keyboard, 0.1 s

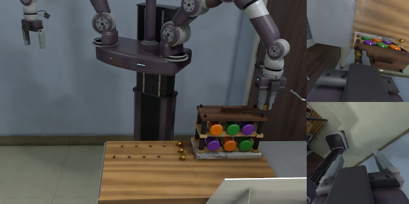R -584 435 1494, 0 100 0, -89 0 46, 94. L 447 508 1028, 0 100 0, -100 0 -7, 21. Base. Camera 752, 2 44 90, 100 -4 0

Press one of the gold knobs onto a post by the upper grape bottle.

L> f4 x21
